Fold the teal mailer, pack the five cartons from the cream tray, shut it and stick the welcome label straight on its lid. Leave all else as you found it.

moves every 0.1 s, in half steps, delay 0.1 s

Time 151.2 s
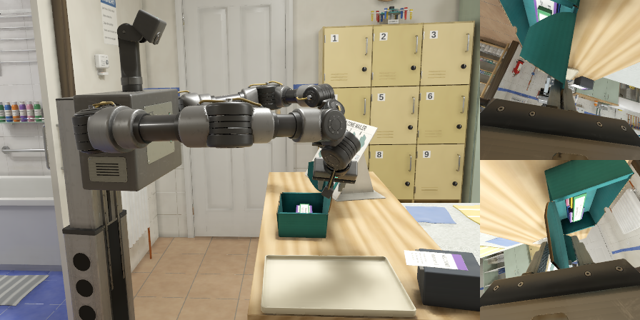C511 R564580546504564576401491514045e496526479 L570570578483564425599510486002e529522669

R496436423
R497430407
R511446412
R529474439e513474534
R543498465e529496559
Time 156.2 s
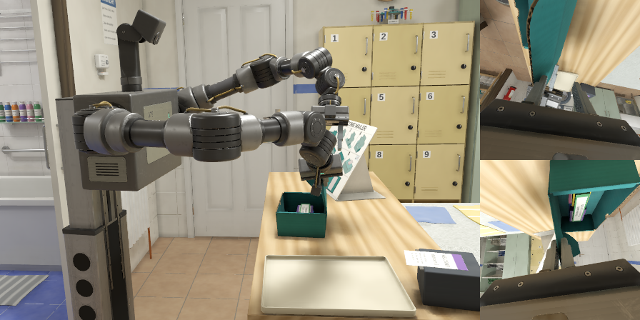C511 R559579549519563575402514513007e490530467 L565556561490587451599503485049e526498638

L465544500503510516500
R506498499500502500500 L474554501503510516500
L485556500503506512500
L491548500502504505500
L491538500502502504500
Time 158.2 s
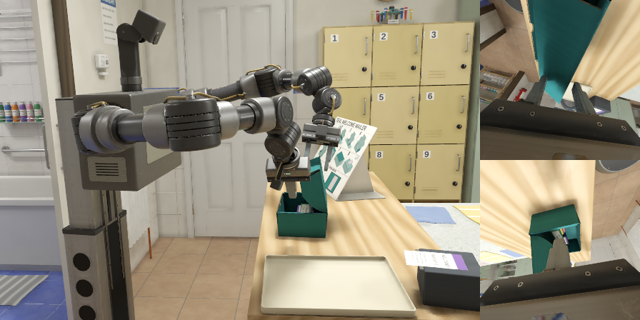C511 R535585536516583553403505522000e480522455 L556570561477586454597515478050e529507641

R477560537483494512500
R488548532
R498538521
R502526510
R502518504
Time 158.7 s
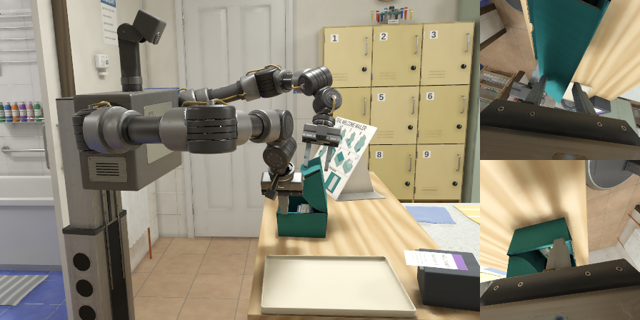C511 R531597543509589545402500519000e487526464 L557570561476585454596515478050e529507641

R501510502
hold
hold
L490510502499496494500
L478516505498492486500
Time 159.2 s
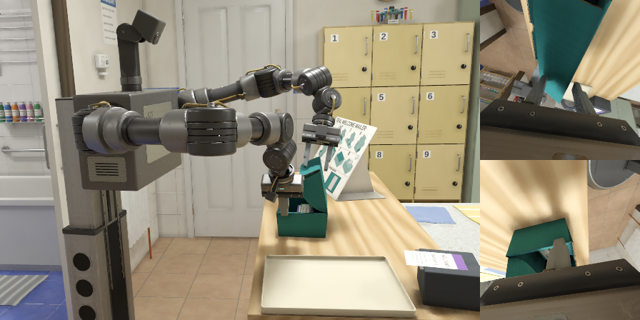C511 R531598544509589545402500519000e488527464 L556570561477586454597514479050e529507641

L466524511496488477500
L461530515494484472500
L460540518492480468500
L462544517493478466500
L467544515494480468500e499522536
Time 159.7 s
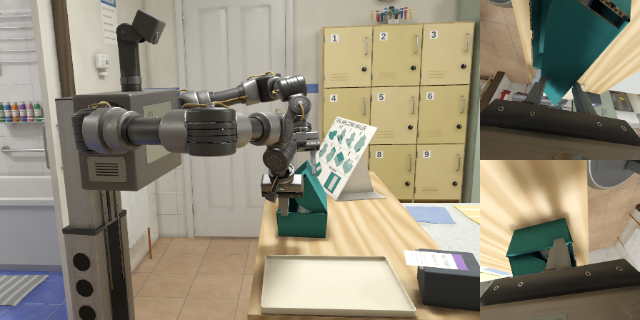C511 R531598544509589545402501519000e488527464 L547576564503586448599491491050e530513658

L474542510493482470500e499516518
L484540507495488480500e501520508
L492538506498494490500
L500534504
L502532504
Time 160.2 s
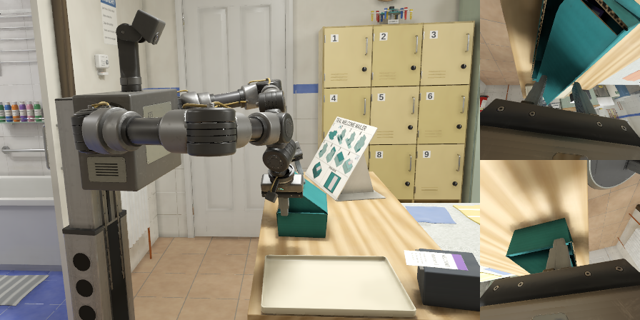C511 R531598544509589545402501519000e488527464 L541585566524581446596473503050e530518663

L500530504
L496528502503500503535
L491522495506506513500
L483516488507514525500
L478514490505518531500
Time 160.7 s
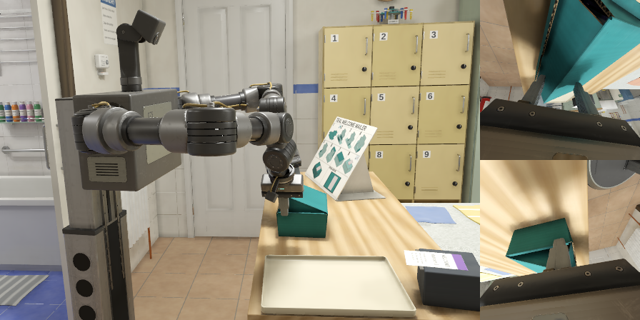C511 R531598544509589545402500519000e488527464 L538591565515584448598481498071e531522662

L476518500506516528500
L481522506504512523500
L483524506503510516500
R500508500498500501500 L488524503502506510500
L496522500
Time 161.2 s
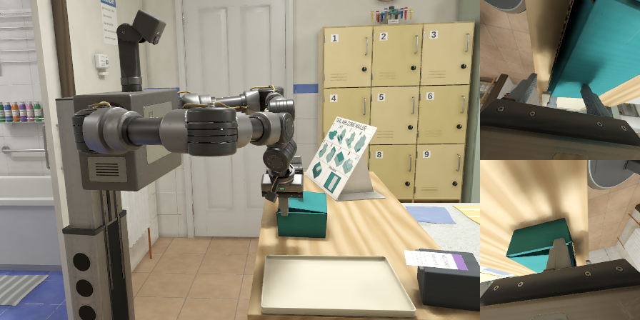C511 R531598544509589545402500519000e488527464 L534595566497586449599497488086e531525661

L499520498
L502516499
hold
hold
hold
hold
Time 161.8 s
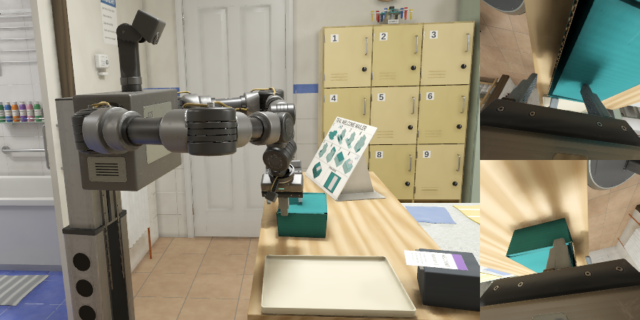C511 R531598544509589545402501519000e488527464 L533598565496586450599497487085e531527661

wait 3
R498492495e497484499 L502488504
R495474489 L501470506
R495458489 L500456511
R494456487499500498520 L498456516500502500460
R507466471498498490500 L506472532499510494460e492474530
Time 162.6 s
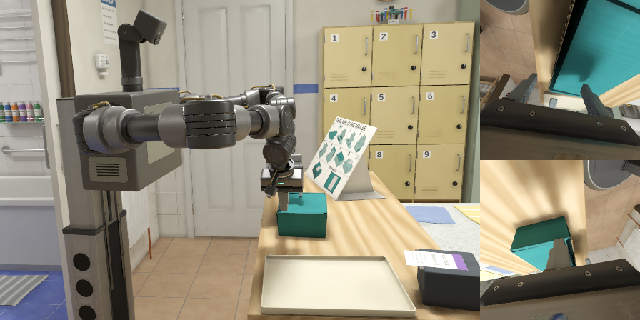C511 R531593542509589545402500519000e487523463 L534592567495586450599498487085e531524662

R522476453497498479500 L516494550500520485460
R535480432498496470500 L529506575503538472460
R541478420497496464500 L537510593504554461460
R546474407495494459500 L542510604505570452460
R550474396495494454500 L545510609507580447460e467482578
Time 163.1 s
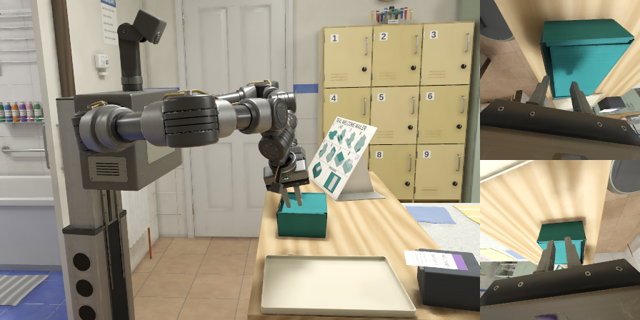C511 R538586527528586543404523516020e478520454 L540591584500588452588477458034e527520675

R552474396494494452500 L547502608509586443500
R554476397494494452500e428520442 L547492604513588441500
R558476399495494450500e431526450 L543488590515586445500
R558476399495494450500e434532455 L535488578515580450500
R556476391494494448500e437536463 L526490563514568458500
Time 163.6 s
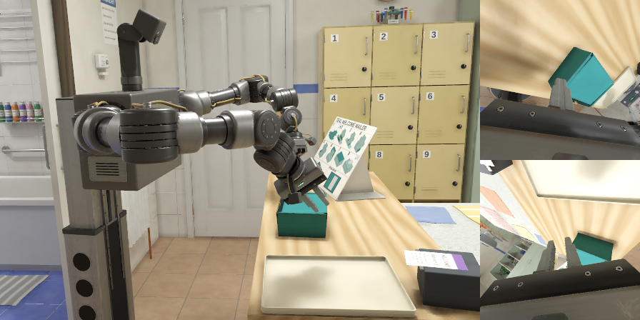C511 R552580501558570542421561509020e461524439 L551590610509590457519457412000e518515692

R557478382494494443500 L520492548512554468500
R563478373494494439500 L511494528507532481500
R566476369494492437500
R565478372494492437500
R558482380493494442500
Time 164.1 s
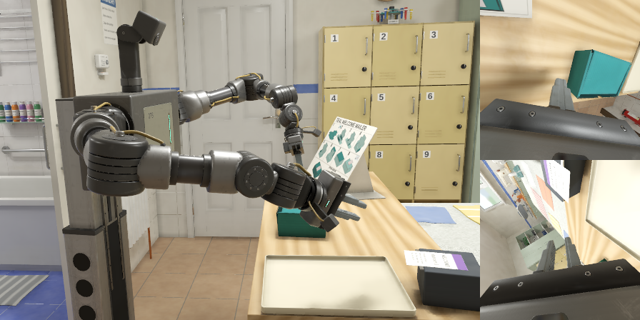C511 R568573470583536543460592500020e449536432 L554588618513591460482462409000e514513698

R546488402496494451500
R534490425495496460500
R518494461498498477500
R508498488
hold
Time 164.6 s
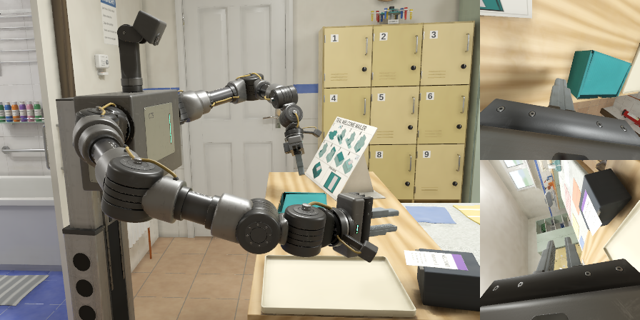C511 R577571450588509546492600495020e453548435 L554588618513591460482462409000e514513698

hold
hold
hold
R499526503
R498550505
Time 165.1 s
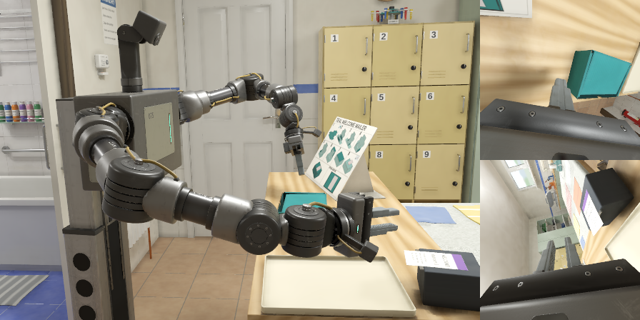C511 R577571451588509546492600496020e453548436 L554588618513591460482462409000e514513698

R499572507
R501578506e516540521
R501578508
R502568510
R509552511
